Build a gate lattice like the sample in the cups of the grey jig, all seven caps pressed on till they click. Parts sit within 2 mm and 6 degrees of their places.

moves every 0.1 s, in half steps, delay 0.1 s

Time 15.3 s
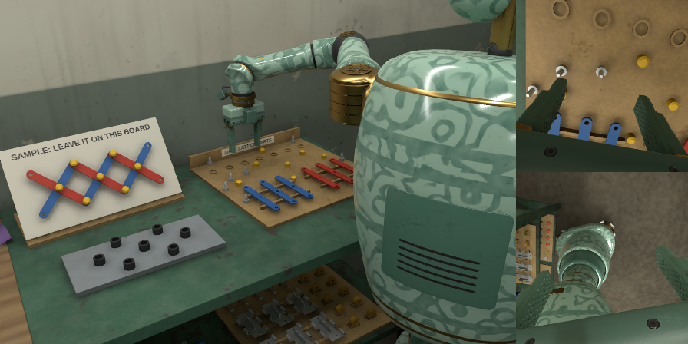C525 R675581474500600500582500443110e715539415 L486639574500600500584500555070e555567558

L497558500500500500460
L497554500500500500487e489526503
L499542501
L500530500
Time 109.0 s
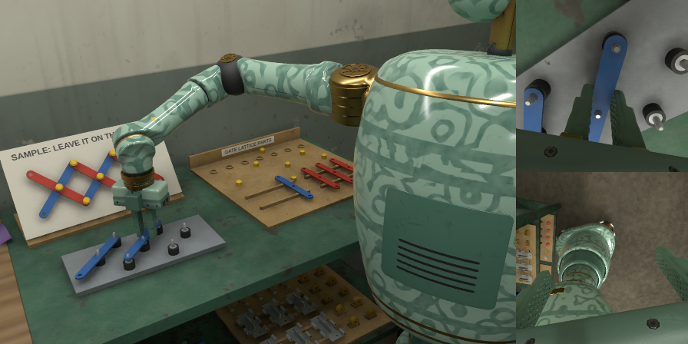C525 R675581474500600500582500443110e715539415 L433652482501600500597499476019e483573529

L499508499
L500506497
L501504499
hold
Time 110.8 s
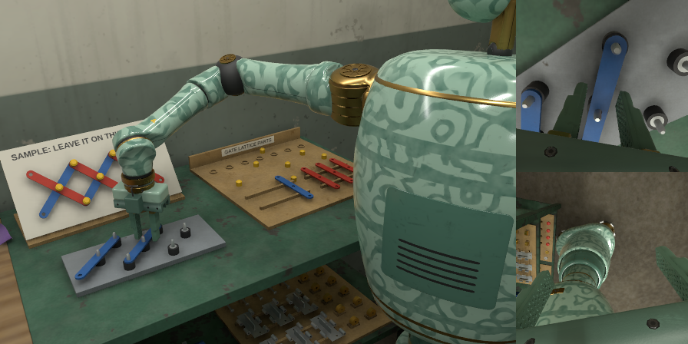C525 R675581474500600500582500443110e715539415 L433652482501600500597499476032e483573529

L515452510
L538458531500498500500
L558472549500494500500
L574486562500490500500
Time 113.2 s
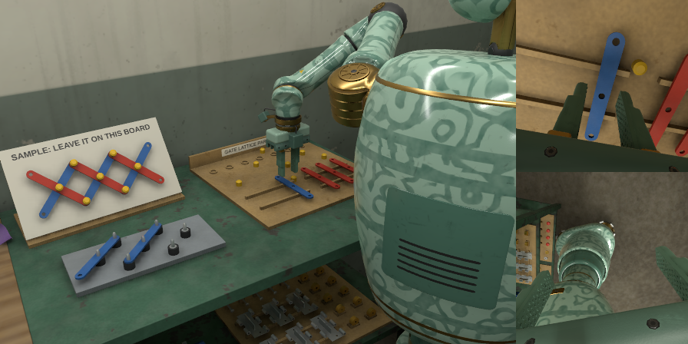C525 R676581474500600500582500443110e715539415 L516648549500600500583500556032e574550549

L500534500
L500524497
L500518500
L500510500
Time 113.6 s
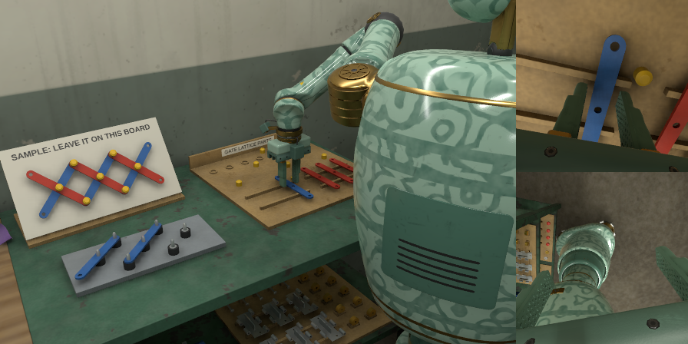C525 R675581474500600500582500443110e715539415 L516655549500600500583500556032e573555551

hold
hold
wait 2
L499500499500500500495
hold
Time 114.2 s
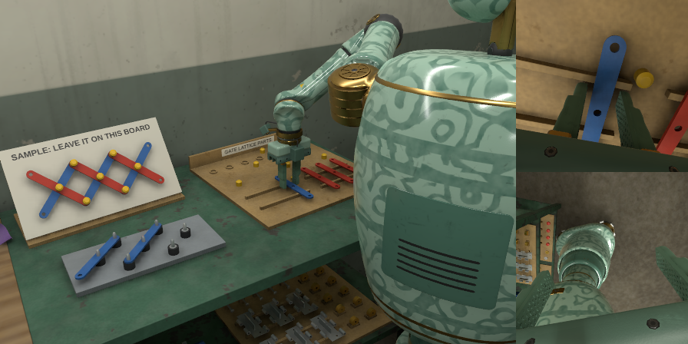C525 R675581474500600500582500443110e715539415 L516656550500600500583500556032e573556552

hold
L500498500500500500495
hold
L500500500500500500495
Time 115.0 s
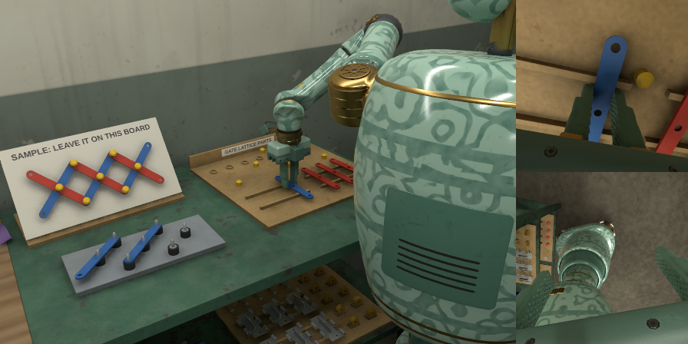C525 R675581474500600500582500443110e715539415 L516656549501600500583499556019e573556552

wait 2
L500490500
L500478500
L499458499
L494444494
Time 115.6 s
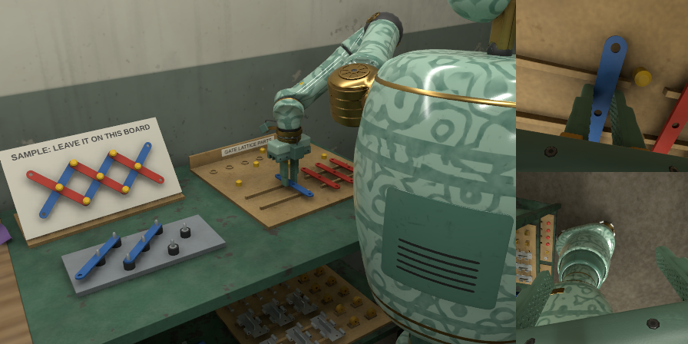C525 R675581475500600500582500443110e715539415 L516654550501600501583499556019e573555551

L475442477500504500500
L453450459499510501500
L435468443499518501500
L426484438500526500500
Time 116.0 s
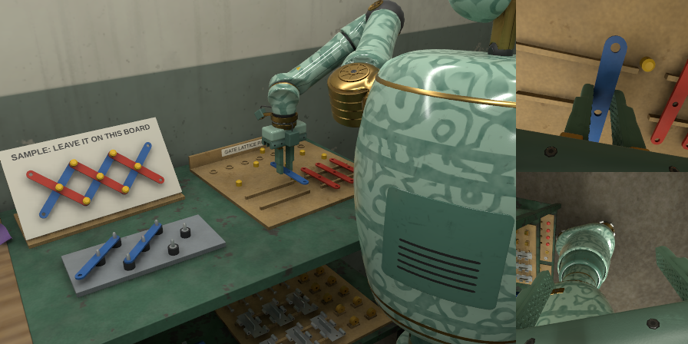C525 R676581474500600500582500443110e715539415 L512643545500600501585499553019e571548550

L424496435500530500500
L428498436500534500500
L431498439499536501500
L436498442499536501500
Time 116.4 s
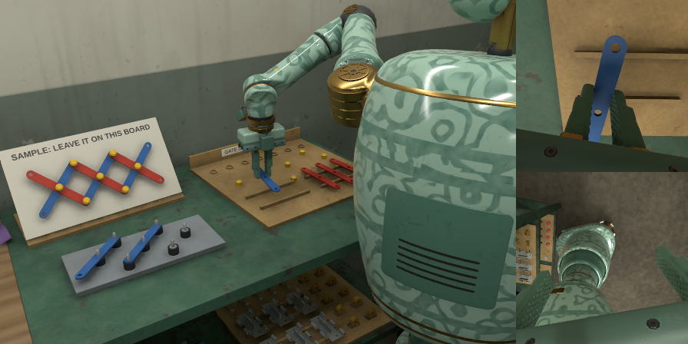C525 R675581474500600500582500443110e715539415 L496641532501600501594499534019e555552555

L436500442499534501500
L436500445500534500500
L433500442500536500500
L432500440500536500500
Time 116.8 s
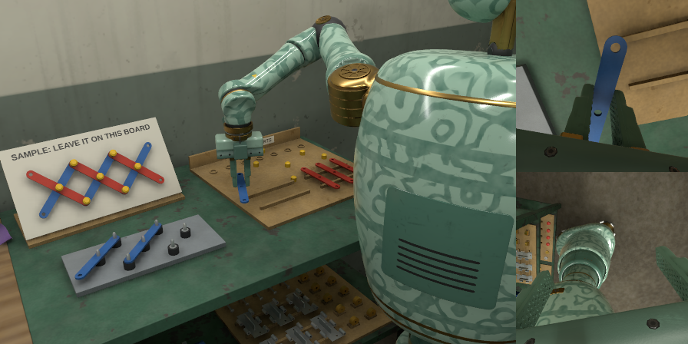C525 R675581474500600500582500443110e715539415 L483641520501600500600499509019e538558557

L428500436500534500500
L425498433500530503500
L424498432500524503500
L425500433499518501500
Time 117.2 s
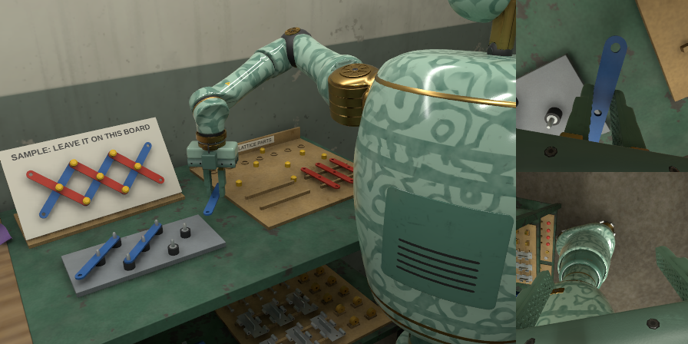C525 R675581474500600500582500443110e715539415 L468641507501600500599499484019e519564554

L438510443500510500500
L454522458
L475528480
L492526494
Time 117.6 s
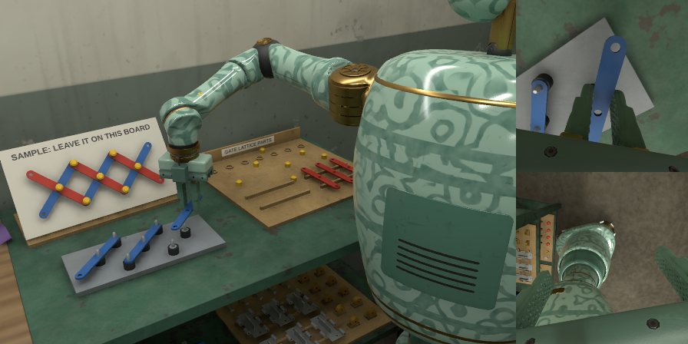C525 R675581474500600500582500443110e715539415 L455644495501600500597499475019e502568546

L500520500
L501514499
hold
L500500500
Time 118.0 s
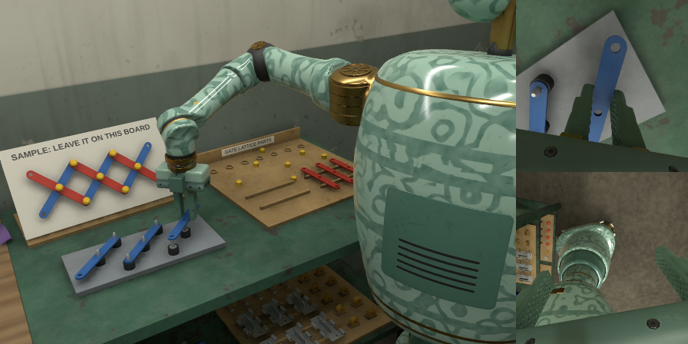C525 R675581474500600500582500443110e715539415 L454648494501600500597499476019e500570545

hold
hold
L500500500
L500502500
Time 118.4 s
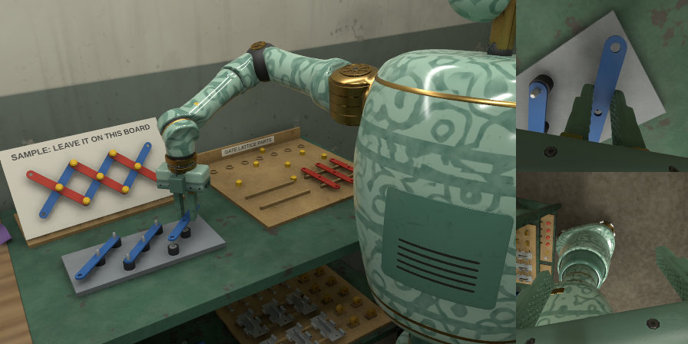C525 R675581474500600500582500443110e715539415 L454649494501600500597499476019e500570545

L500504500
L499504499
L499504499
L500506500
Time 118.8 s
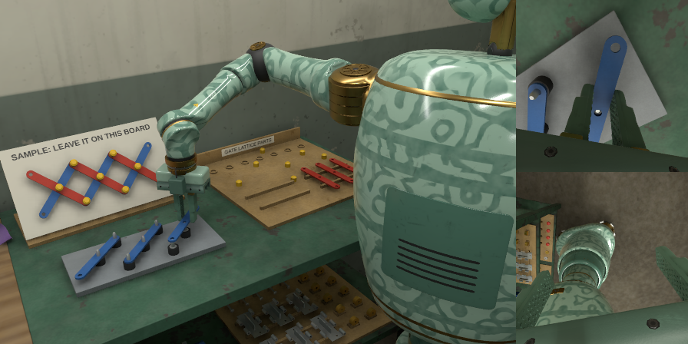C525 R675581474500600500582500443110e715539415 L454650494501600500597499476019e500570545

L501506501
L500506500
L500506500
L500508500
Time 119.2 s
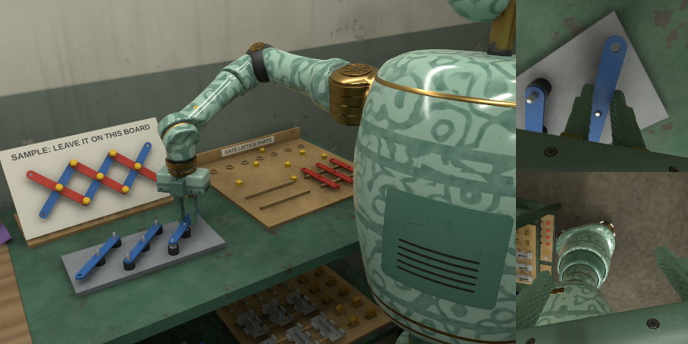C525 R675581474500600500582500443110e715539415 L454651495501600500597499476019e500570544

L500508500
L500508500
L500508500
L500506500
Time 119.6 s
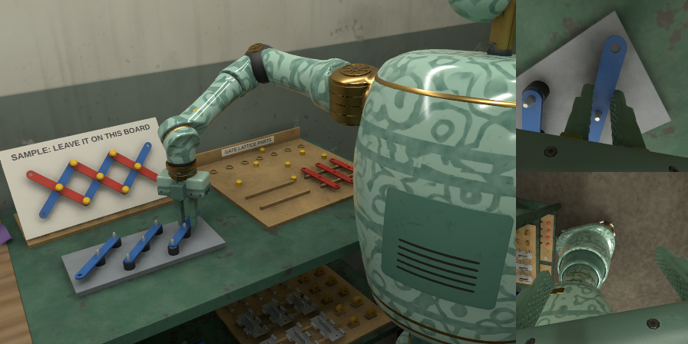C525 R675581474500600500582500443110e715539415 L454653495501600500597499476019e499571544

L500504500
hold
L500500500500502500500
hold
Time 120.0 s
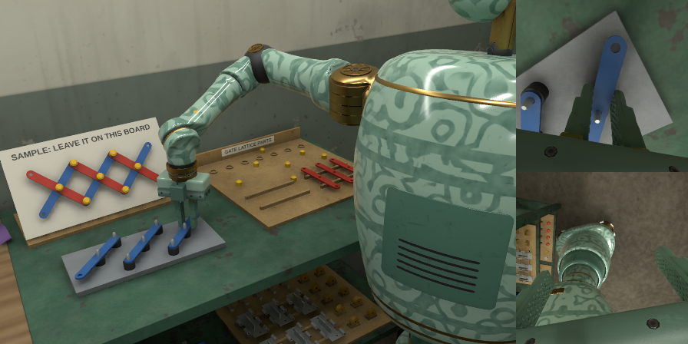C525 R675581474500600500582500443110e715539415 L454654495500600500597499476019e499571544

hold
L500500500500500500514
L500500500500500500513
hold
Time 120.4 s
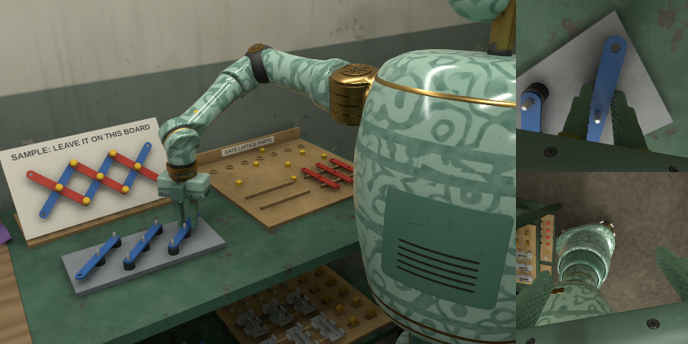C525 R675581474500600500582500443110e715539415 L454654495500600500597499475033e499571544

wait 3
L500490500
L501478499
L506462503
L514452509
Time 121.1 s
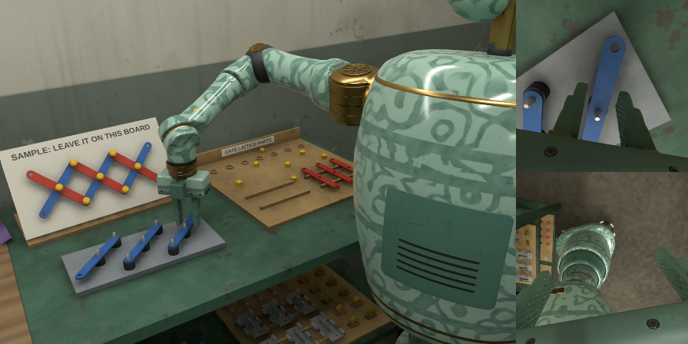C525 R675581474500600500582500443110e715539415 L454652495500600500597499475032e500570545

L535458528500496500500
L558472547500494500500
L572484558501490499500
L576494563501484499500
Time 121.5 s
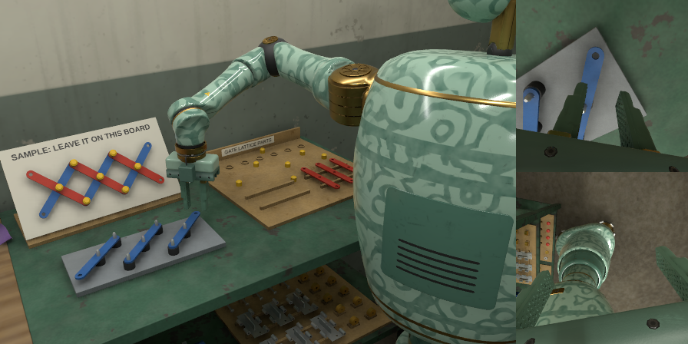C525 R675581474500600500582500443110e715539415 L461644500500600500597500477032e510567550

L578500564501478499500
L579502565500474500500
L578500564499470499500
L578498564500468497500
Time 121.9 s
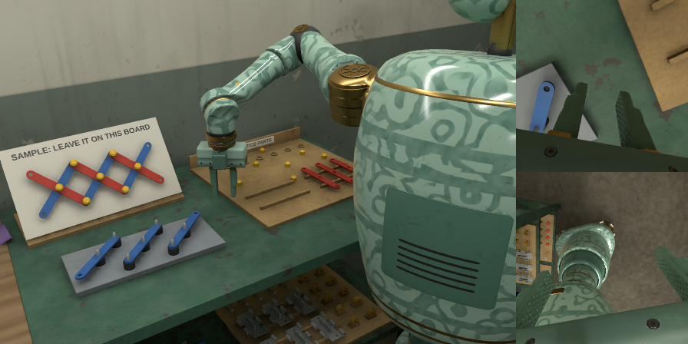C525 R675581474500600500582500443110e715539415 L477643514500600500600500492032e530562557

L578498564501466499500
L575500564501466499500
L576500563500466500500
L576498563500466500500
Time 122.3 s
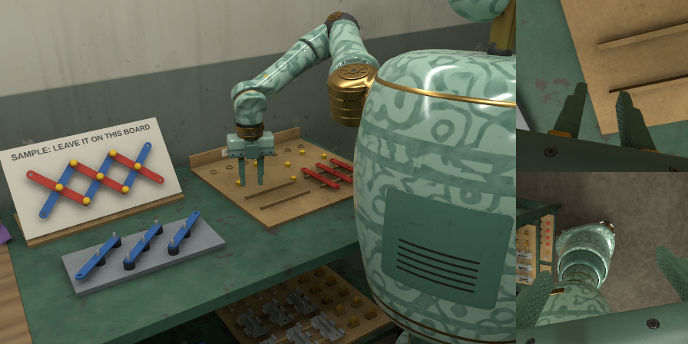C525 R675581474500600500582500443110e715539415 L493643527500600500599500516032e551555557

L576498563501466499500
L578500564501468499500
L578500564500470497500
L578498564500474497500
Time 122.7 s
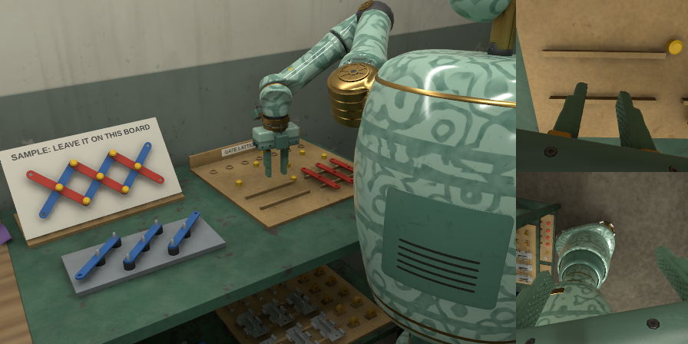C525 R675581474500600500582500443110e715539415 L509643541500600500592500539032e569548551

L576498565500478500500
L576500565500482500500
L575508561
L567518555501494499500
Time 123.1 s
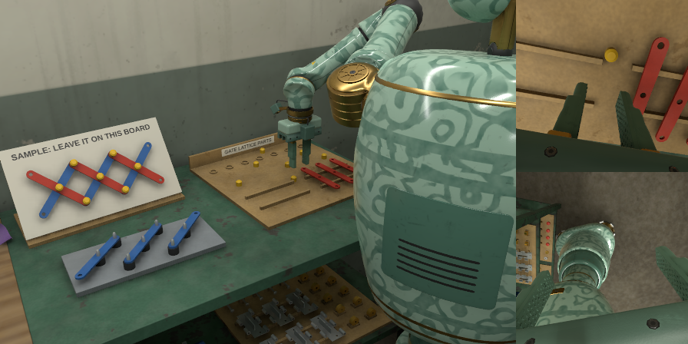C525 R675581474500600500582500443110e715539415 L525643555500600500584500554032e583545543

L543534536
L519548517
L504546504
L500534500
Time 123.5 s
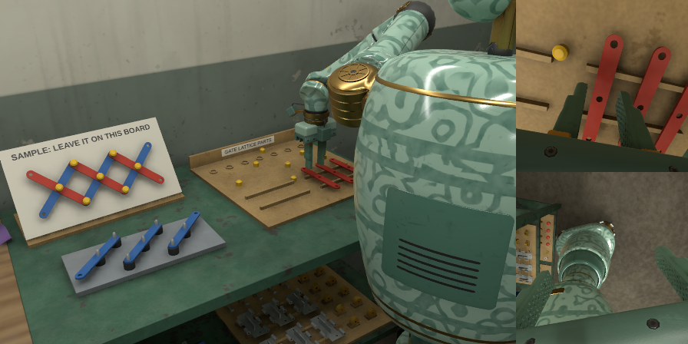C525 R675581474500600500582500443110e715539415 L535650563500600500583500556032e588549542

L501524499e490510510
L501518499
hold
hold
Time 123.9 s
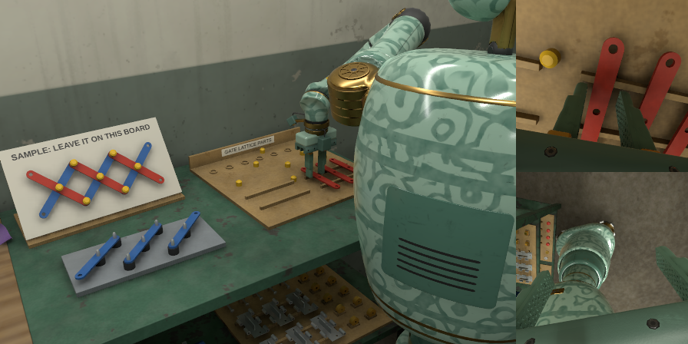C525 R675581474500600500582500443110e715538415 L536656563500600500583500556032e586553544

hold
hold
hold
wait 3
L497498500500500500495
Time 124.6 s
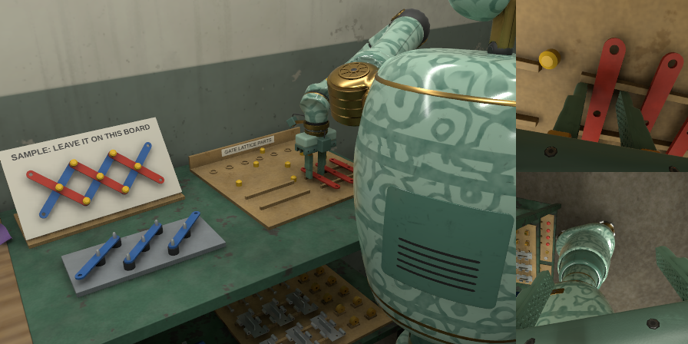C525 R675581474500600500582500443110e715539415 L535656563500600500583500556032e586553544

hold
L500500500500500500495
L500500500
L500500500500500500495
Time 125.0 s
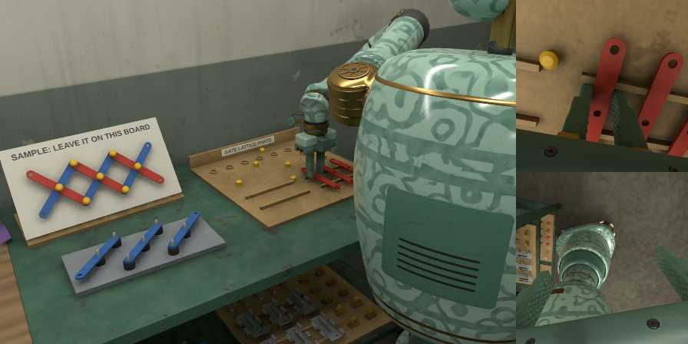C525 R675581474500600500582500443110e715538415 L535656563500600500583500556022e586553544

hold
L500500500500500500495
hold
L499498499500500500495
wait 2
L500500500
hold
L500492500
L500482500
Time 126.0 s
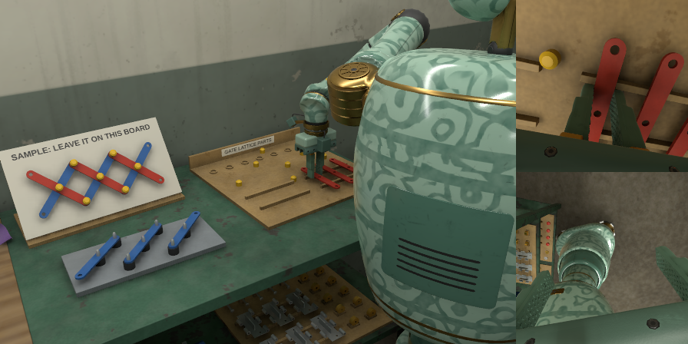C525 R675581474500600500582500443110e715539415 L535656563500600500583500556019e586553544

L497466500
L496448498
L479438487
L454444466
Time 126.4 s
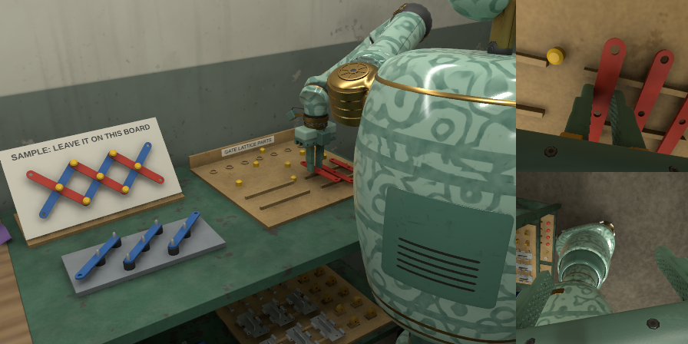C525 R675581475500600500582500443110e715539415 L535649563500600500583500556019e587548542

L430462447500498500500
L419482439500496500500
L412494437500492500500
L411498436500490500500
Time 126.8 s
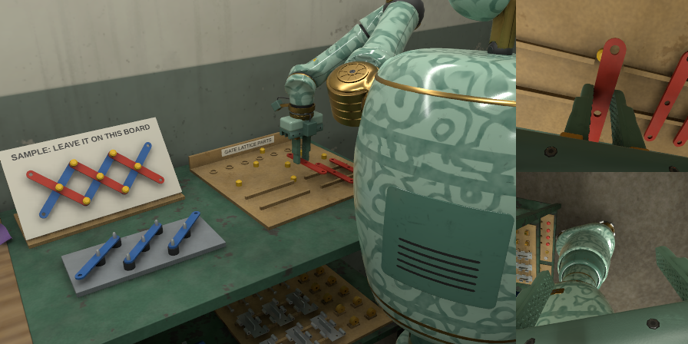C525 R675581474500600500582500443110e715539415 L523641554500600501582499557019e580543544

L411500436499486501500
L414500436499484501500e412510532
L415502437499484501500
L414500436500482500500
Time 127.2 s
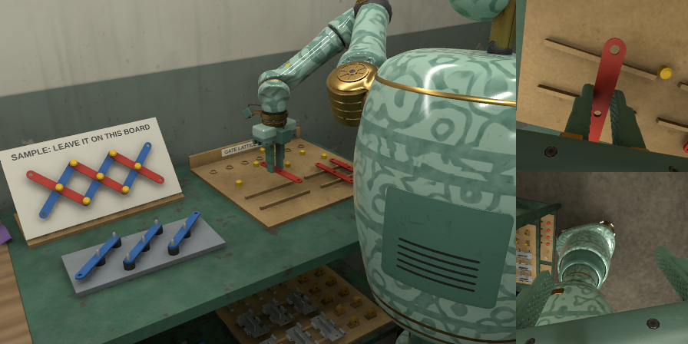C525 R675581474500600500582500443110e715538415 L505641541501600501577499564019e563545552

L414500436500480500500
L417500436499480501500
L415500434499480501500
L412498434500478503500
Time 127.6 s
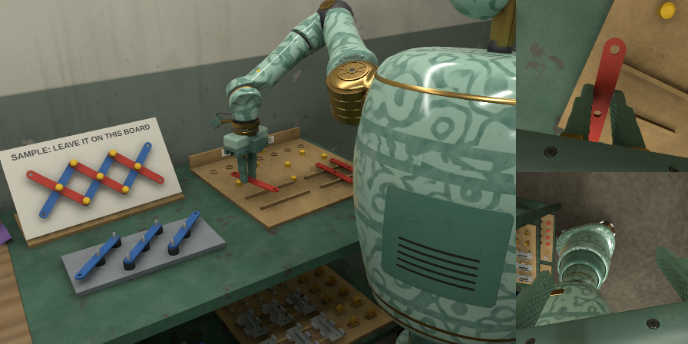C525 R675581474500600500582500443110e715538415 L485642526501600500566499575019e536549555

L412498434501478501500
L415498434500478500500
L417498436500478500500
L417500436499478501500
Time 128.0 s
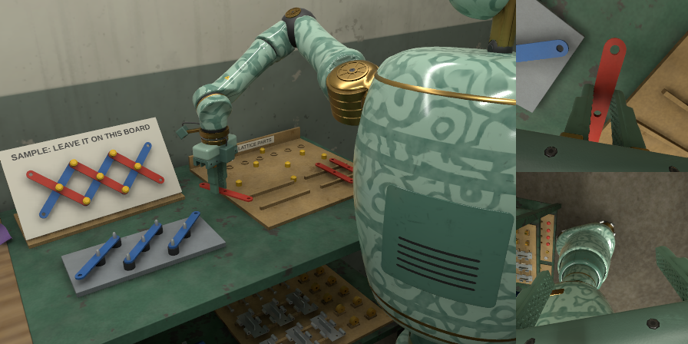C525 R675581474500600500582500443110e715538415 L469641513501600501555499583019e520552552

L415500437499478501500
L414500436499478501500
L414498436501480501500
L415498437501482501500
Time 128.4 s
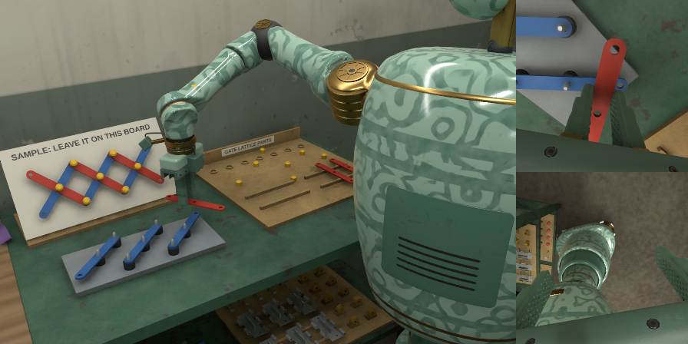C525 R675581474500600500582500443110e715538415 L451642500501600500541500591019e501558544

L412498437500484503500
L412498440500486503500
L412498440501488501500
L411498439500490500500
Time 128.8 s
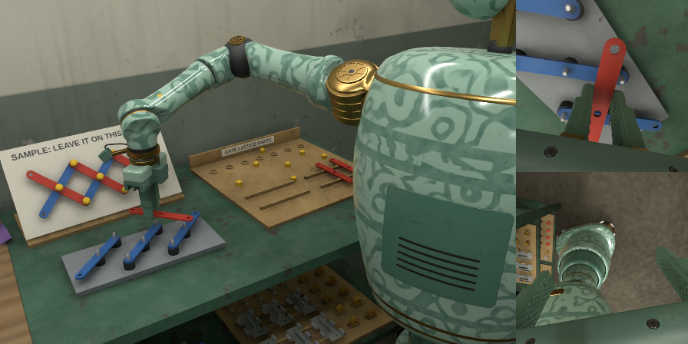C525 R675581474500600500582500443110e715538415 L434641487500600500530500595019e486565532

L412500437500494503500
L412500437500496503500
L421502443
L432510452
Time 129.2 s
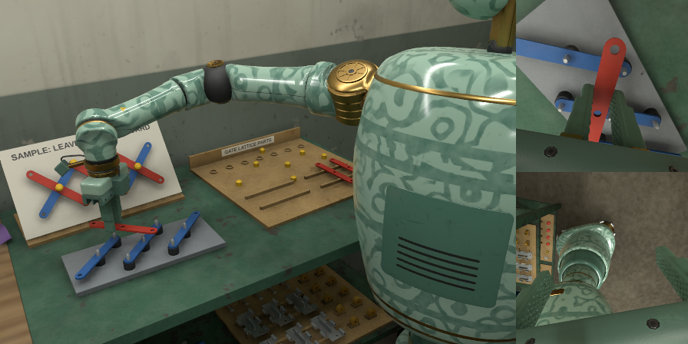C525 R675581474500600500582500443110e715538415 L416642473501600500525500597019e474575514

L453518468
L476526487
L492524500
L498518504
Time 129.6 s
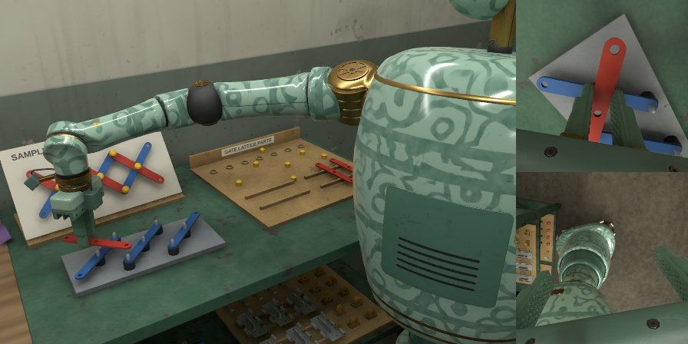C525 R675581474500600500582500443110e715538415 L406645466501600500525500597019e469581499

L499508501
hold
L500500500
hold
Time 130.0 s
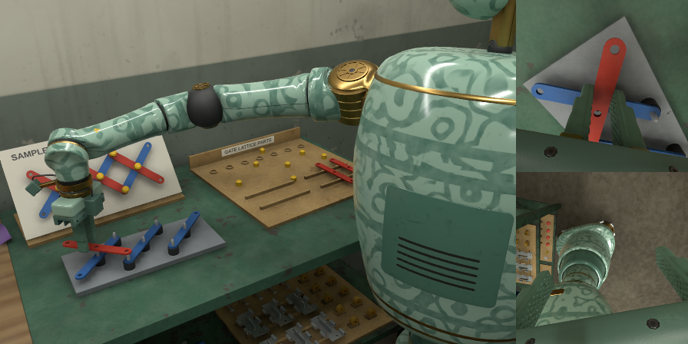C525 R675581474500600500582500443110e715538415 L406648466500600500525500597019e469582499

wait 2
L500500500
L501502499500498500500
L501504499
L501504499
L500504500
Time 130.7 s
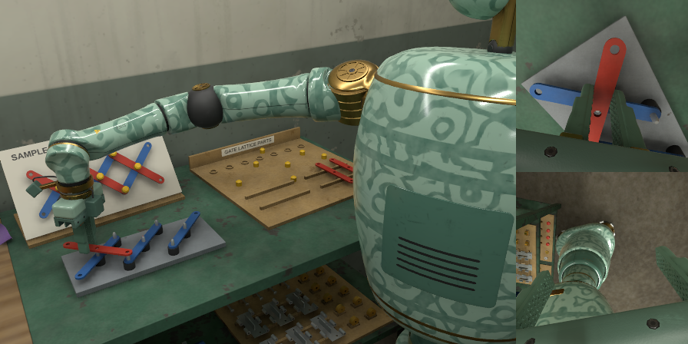C525 R675581474500600500582500443110e715538415 L406649466500600500524500597019e469582499

L500504500
L500506500
L500506500
L500506500
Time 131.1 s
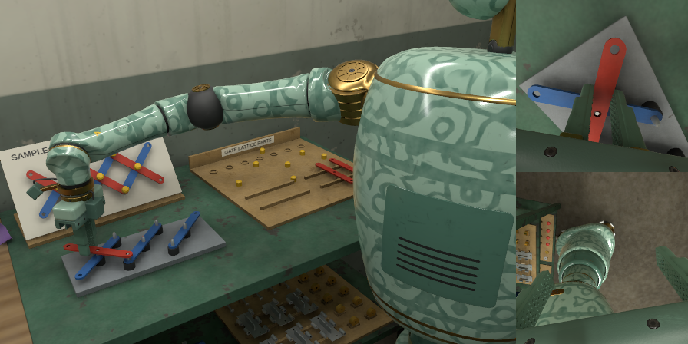C525 R675581474500600500582500443110e715538415 L406650466500600500524500597019e469583498

L500504500
L500504500
L500504500
L501506499
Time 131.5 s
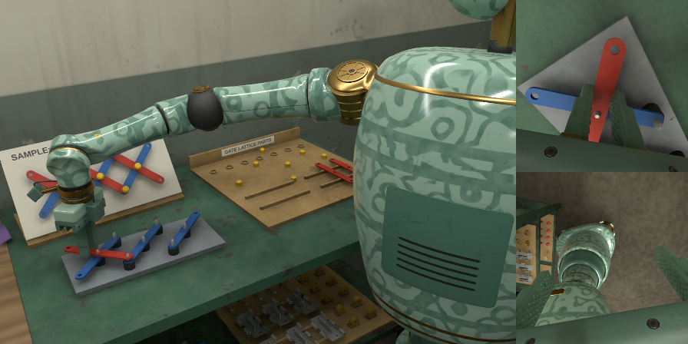C525 R675581474500600500582500443110e715538415 L406651466500600500524500597019e469583498

L500506500
L500502500
hold
hold
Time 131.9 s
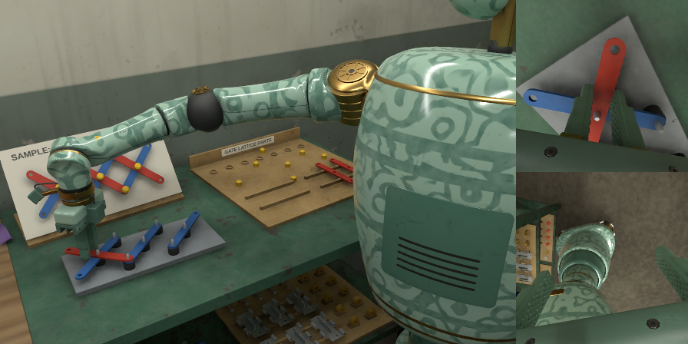C525 R675581474500600500582500443110e715538415 L406652466500600500524500597019e469584498

L500500500500500500514
L500500500500500500513
hold
hold
